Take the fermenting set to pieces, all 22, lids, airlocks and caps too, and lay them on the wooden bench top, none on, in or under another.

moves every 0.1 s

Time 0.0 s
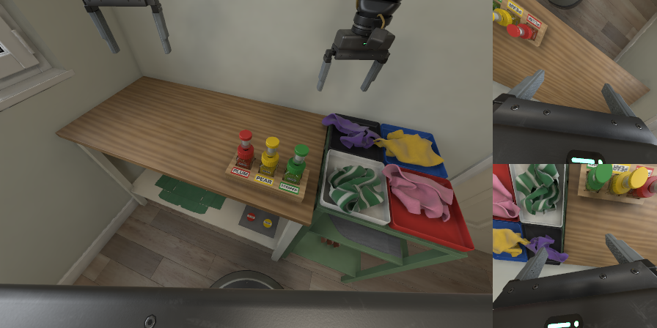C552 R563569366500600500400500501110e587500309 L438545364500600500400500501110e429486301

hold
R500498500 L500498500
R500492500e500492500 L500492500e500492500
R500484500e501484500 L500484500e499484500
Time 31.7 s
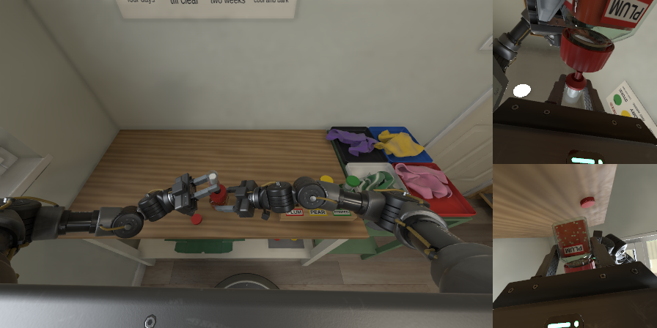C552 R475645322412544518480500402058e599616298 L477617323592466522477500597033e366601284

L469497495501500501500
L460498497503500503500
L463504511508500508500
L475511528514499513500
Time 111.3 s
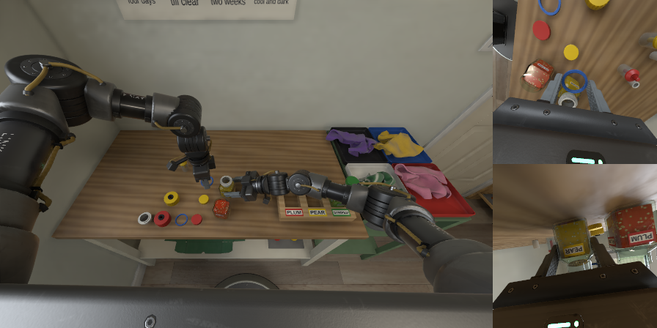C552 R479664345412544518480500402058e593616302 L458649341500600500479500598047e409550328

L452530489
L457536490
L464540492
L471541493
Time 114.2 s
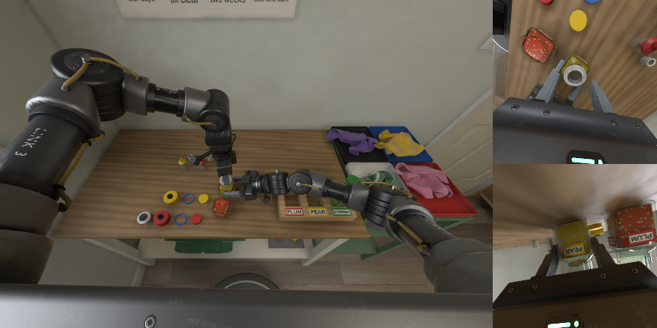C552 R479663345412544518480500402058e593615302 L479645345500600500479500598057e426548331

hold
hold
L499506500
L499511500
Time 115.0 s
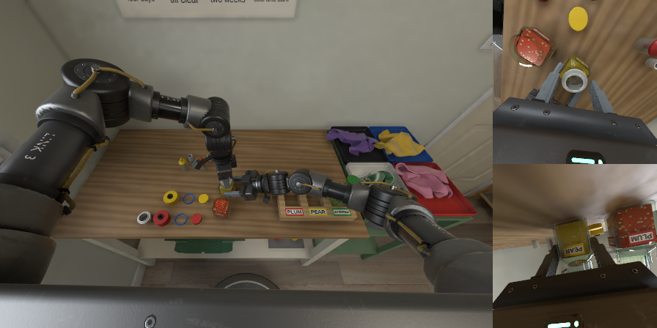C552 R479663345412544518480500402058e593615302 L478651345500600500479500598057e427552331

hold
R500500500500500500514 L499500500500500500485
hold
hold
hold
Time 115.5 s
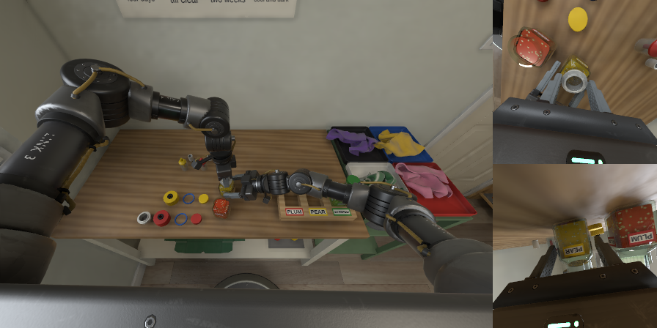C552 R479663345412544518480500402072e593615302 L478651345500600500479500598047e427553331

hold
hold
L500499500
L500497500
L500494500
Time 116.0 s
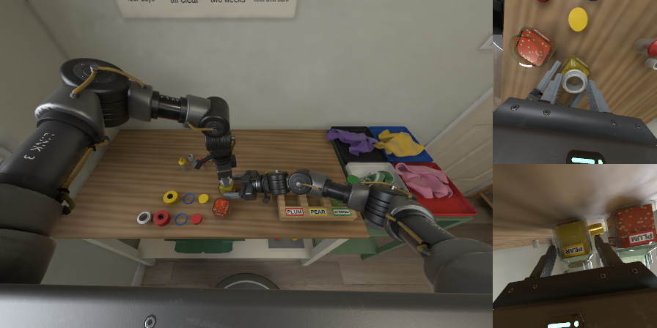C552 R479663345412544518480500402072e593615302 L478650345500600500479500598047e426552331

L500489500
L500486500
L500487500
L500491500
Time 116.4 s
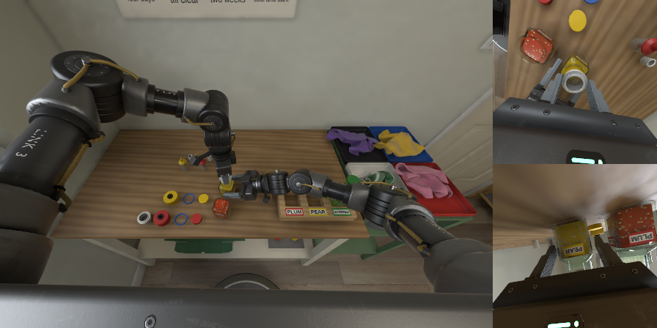C552 R479663345412544518480500402072e593615302 L478646345500600500479500598047e426549331

L500495500
hold
hold
hold
R502495499 L493500499e497496499
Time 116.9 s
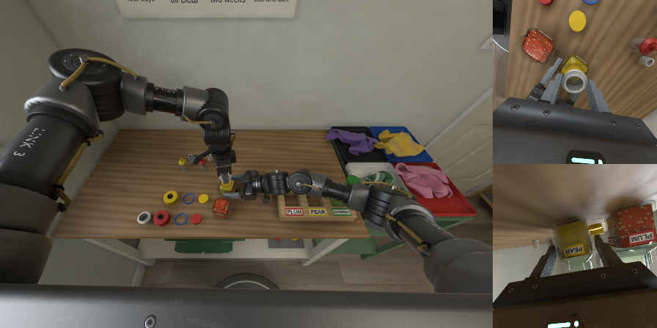C552 R479663345412544518480500402072e593615302 L478645345500600500479500598047e426548331

R504490499 L484499498
R509482498 L469498496
R515476496 L457498494
R525475494500502500500 L448501492
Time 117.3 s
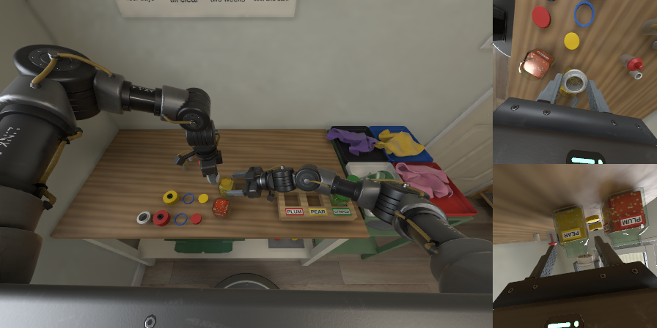C552 R484655344412544519479500402072e598612302 L465644343500600500479500598047e415546329

R535480491500505500500e537488485 L445504492
R546488487500511500500e544493472 L445507492
R553494484500516501500 L445510492
R556498482500520501500 L445512491
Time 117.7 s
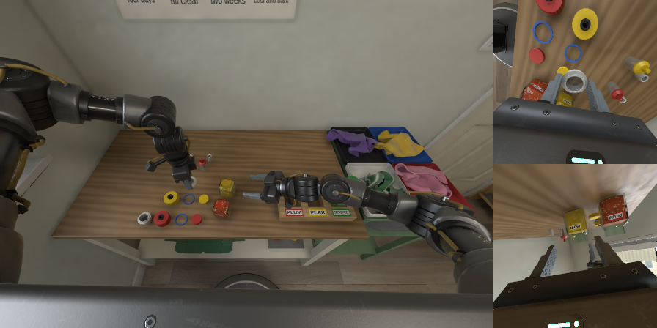C552 R503651338416544533463500407072e615611292 L442648340500600500479500598047e395548323

R557499482500522500500 L445512492e458503478
R556500481500523500500 L445512492e460503476
R558501481500524500500 L446513493
R559501481500524500500 L449517493
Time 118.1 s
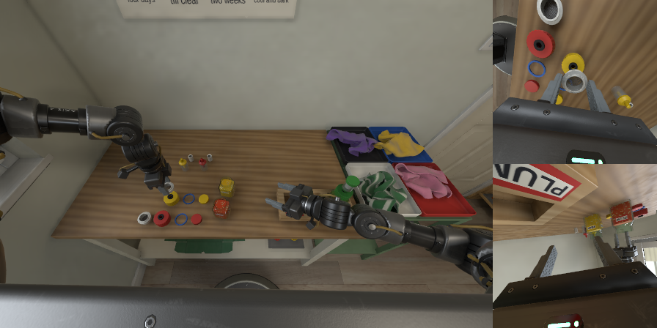C552 R526651331431544558436500424072e632611271 L420653337500600500479500598047e378550313

R560501481501524500500 L452522494
R559501480501524501500e521495448 L461527495e476523479
R560502480501524500500 L470531496
R561502480500524500500 L483528497
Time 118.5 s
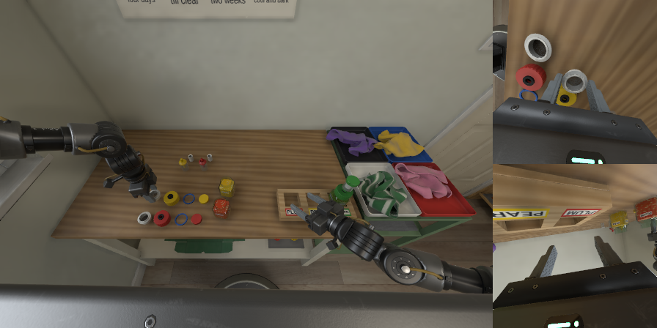C552 R547651324450544575417500445072e641608250 L407663335500600499479501598047e368558304

R561502481500524500500 L492521499
R560504485501525500500 L498513500
R559506489501525500500 L500508500500500500515
R555509494501524500500 L500503500500500500510
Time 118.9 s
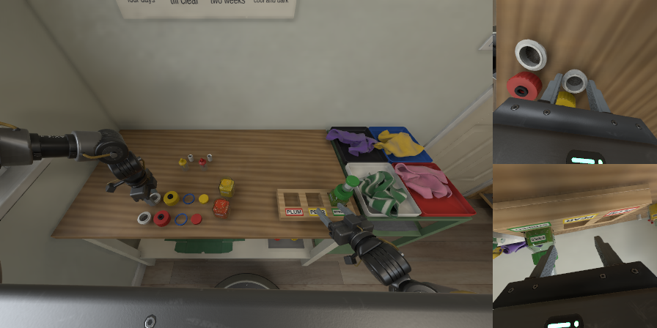C552 R573652317480544588402499478072e644607235 L404670335500600500479500598047e367562304

R550510498500522499500e495507486 L500501500
R537509500500517499500e494508493
R525506500500512499500
R513504500
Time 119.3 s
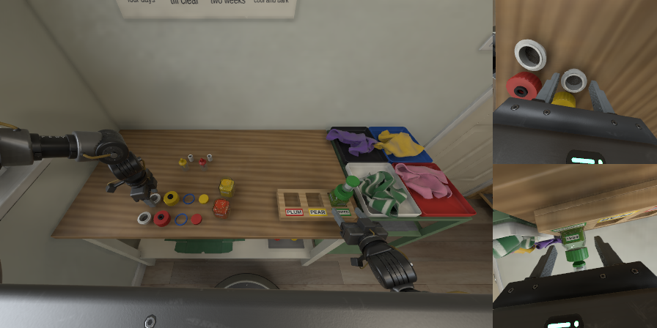C552 R587655317499544590400500499072e643608231 L404670335500600500479500598057e368562304

R505501500501503500500
hold
hold
hold
R500502505 L500495500
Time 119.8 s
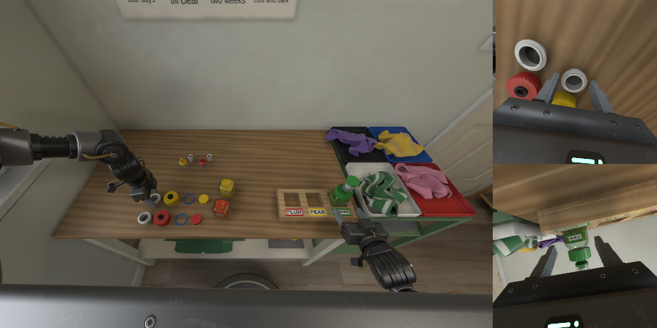C552 R588655317500543590400500500072e642609231 L404670335500600500479500598057e368562304

R500504510499500500500 L500489500
R500506518 L501478500
R500508523 L503470501
R500509525 L511465505
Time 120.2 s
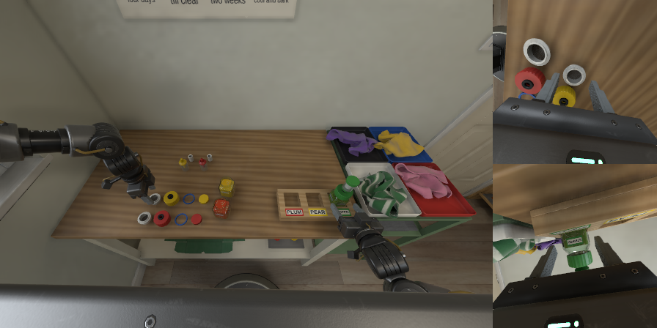C552 R588657324500544590400500500072e641610235 L405662335500600500479500598057e366558303

R500508523 L522464510500500500497
R500506517 L533464514e521476519
R500504511500500500473 L541463517
L545463519
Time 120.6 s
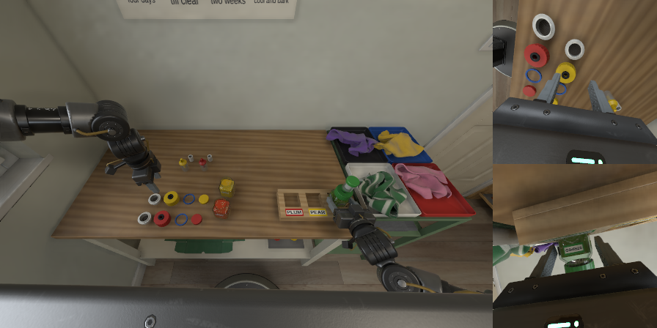C552 R587661331500544590400500500072e640612239 L417648340500600500479500598054e373549309

R500500501 L545463519
R500497500 L545463519
R500494500 L545464519e540475520
R500488500500500500500 L545464519e544467517
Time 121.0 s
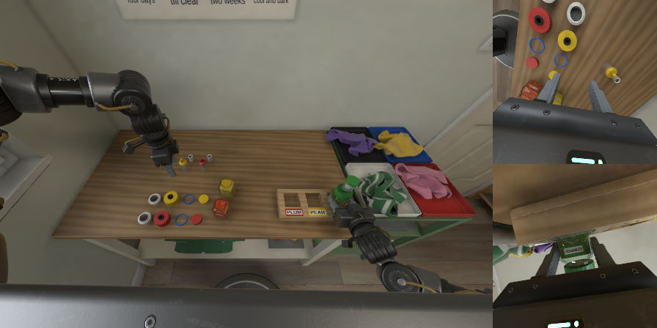C552 R587660331500544590400500500058e640612239 L433635347500600500479500598054e387540318

R500484500 L546463519e545466514
R501481499 L545463518
R500480499 L545463518e546473509
R499485500 L542465518e547470505
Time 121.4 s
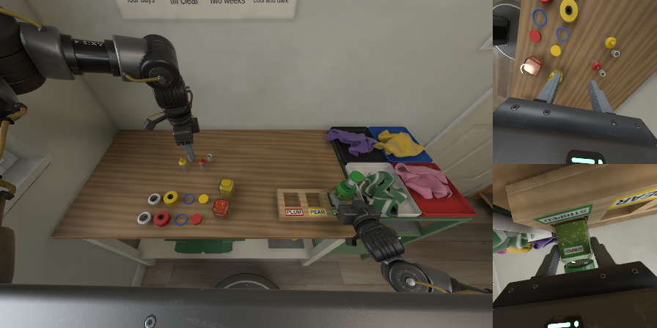C552 R587653331500545590400500500058e642609240 L453618356500600500479500598054e406528323

R499490500 L540467517e545474502
L531475513
L520483508
L509492504
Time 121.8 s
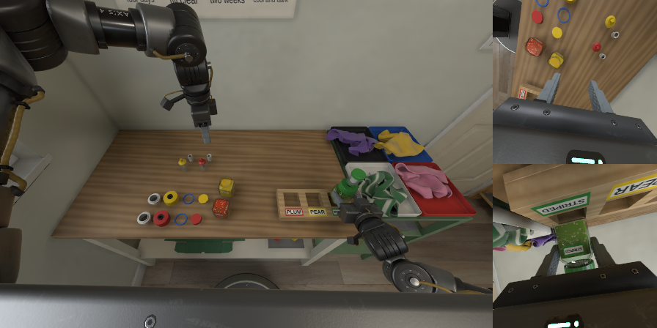C552 R587651331500544590400500500058e642608240 L466607361500600500479500598054e420520324

hold
L499500500
R500499500
hold
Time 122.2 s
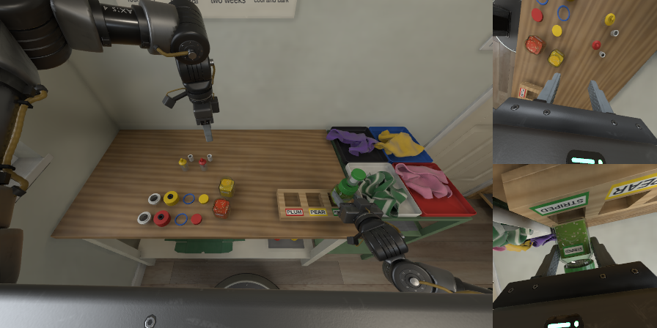C552 R587650331500544590400500500058e643608240 L467606362500600500479500598054e421520323

R498497500
R493494500
R483490502501498500500
R471488505501495500500
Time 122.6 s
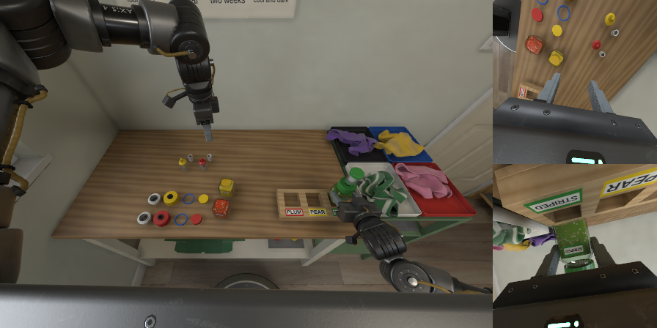C552 R584649331499544590400500499058e641610240 L467606362500600500479500598054e421520324

R460489511500490500500e490510518
R450492517500484500500e495501529
R445496521501480500500
R442499522500477500500
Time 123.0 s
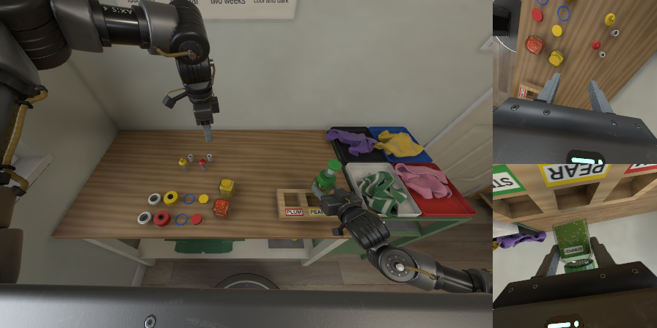C552 R565646338482544588402501480058e637613250 L467606362500600500479500598054e421520324

R442499522500477500500
R443499521500477500500
R442499520500476500500
R443499520499477500500
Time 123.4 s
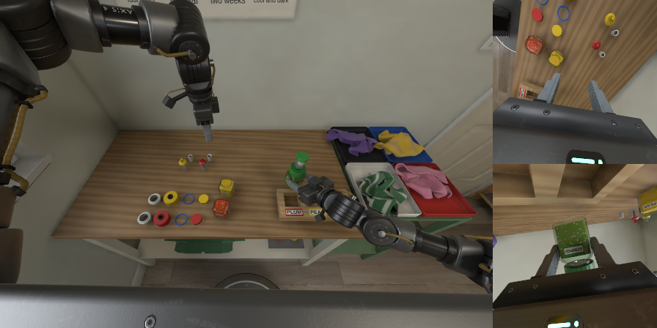C552 R545646346459544580411501454058e634611267 L467606362500600500479500598054e421520324

R443499521499477500500e479493549
R443500520500477500500e474493549
R443499520500476500500 L502500500
R444499519499477500500 L505499502
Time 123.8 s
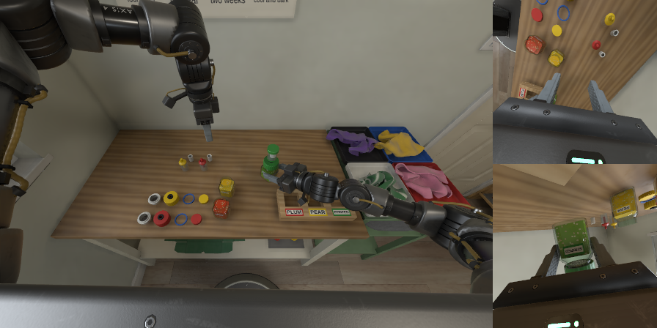C552 R519646355433544560434501425058e623609286 L467606362500600500479500598054e421520323

R445499520499477500500 L513499504
R445499520500477500500 L521498508
R447499519500478500500 L526500509
R448499518500479500500 L526502510
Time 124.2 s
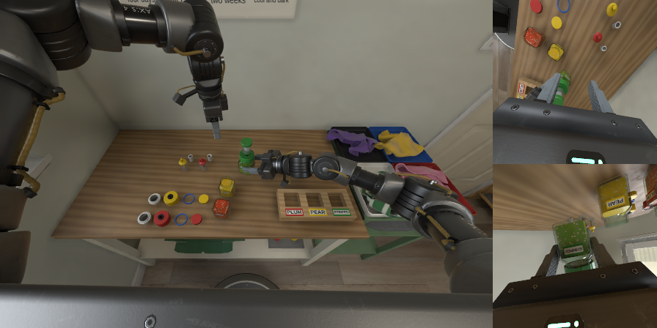C552 R496646363418544535461501408058e605606303 L475606365500600500479500598054e430520325

R457499515500482500500e453484534 L521507508
R470498510500488500500e465485524 L515512506
R483498506500493500500 L510513503
L506510501
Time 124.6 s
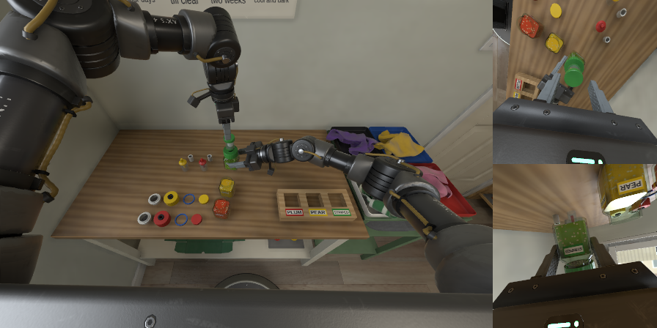C552 R483646367412544519479501402058e590601314 L482610367500600499479501598054e438525326

L503505501
hold
hold
hold
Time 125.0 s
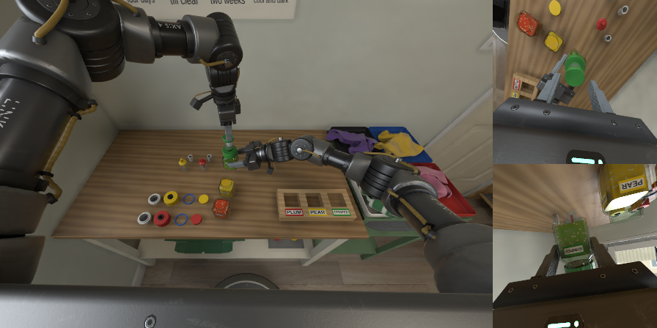C552 R482646368412544518480501402058e589601314 L482612368500600500479500598054e438526327

hold
hold
L501499499
hold
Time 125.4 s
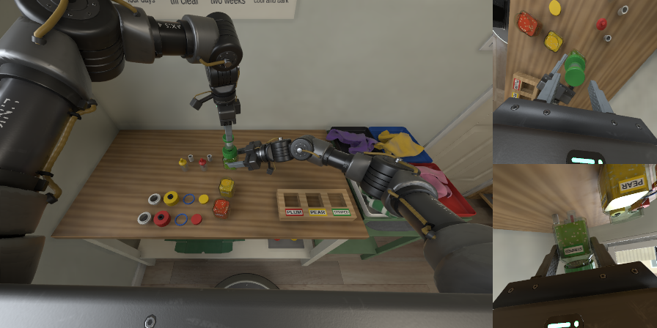C552 R482646368412544518480501402058e589601314 L482612368500600500479500598054e438526326

hold
hold
L499506499
L499512499
L499515500
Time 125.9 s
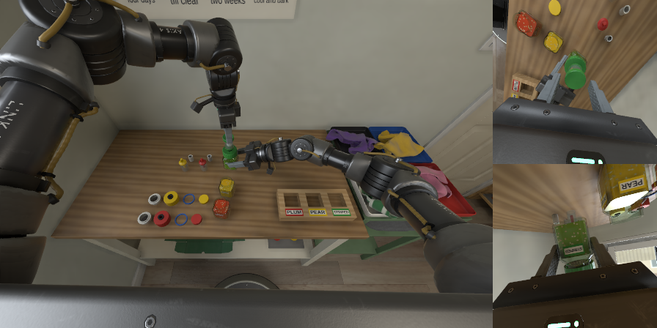C552 R482646368412544518480501402058e590601314 L482615368500600500479500598054e438527327

L499514501
L499509500
hold
hold
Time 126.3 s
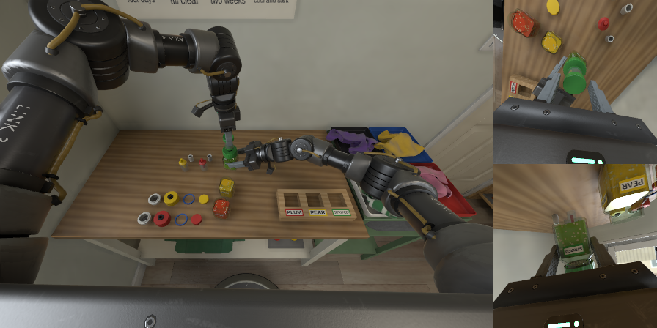C552 R482646368412544518480500402058e590601314 L482618368500600500479500598054e438530328

L500499499500500500476
hold
hold
hold
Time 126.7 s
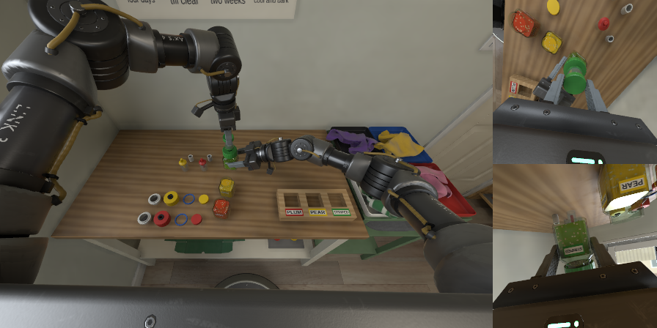C552 R482646368412544518480500402058e590601314 L482618368500600500479500598040e438530328

hold
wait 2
L500498500
L500496500
L500491499
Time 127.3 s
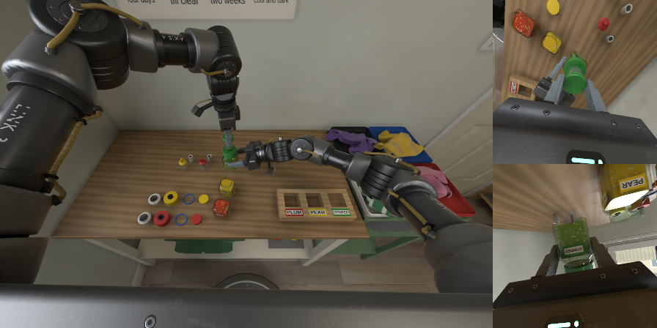C552 R482646368412544518480500402058e590600314 L482618368500600500479500598039e438529328

L501486499
L500486499
L500489500
L500493500
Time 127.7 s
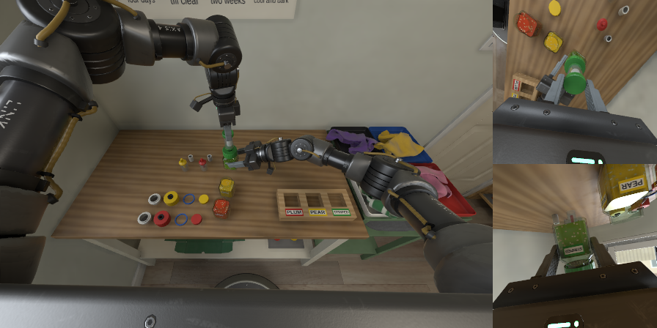C552 R482646368412544518480501402058e590601314 L482612368500600500479500598039e438526327

hold
hold
hold
L492500496
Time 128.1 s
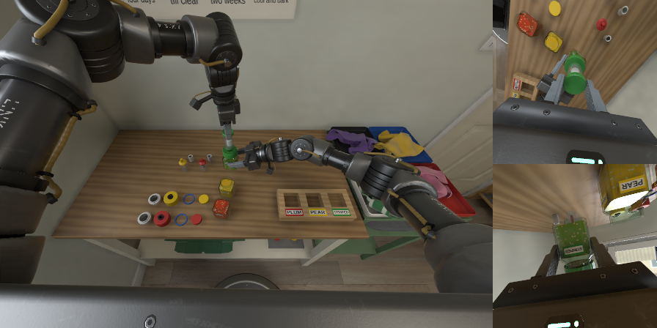C552 R482646368412544518480501402058e590601314 L482612368500600500479500598039e438526327

L483499492e481493498
L468499487
L458502483
L461515484
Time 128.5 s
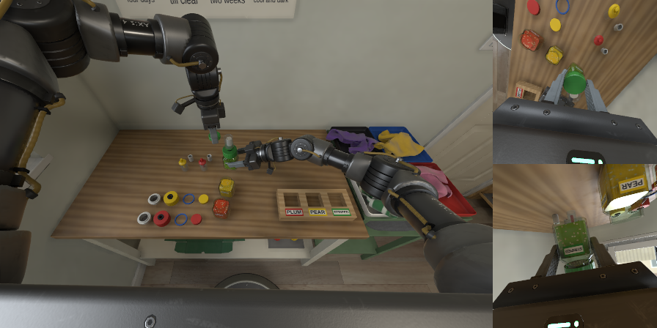C552 R482646368412544518480501402058e590600314 L469612362500600500479500598039e425523326

L470531487
L483547492
L492556496
L496561498e502539509
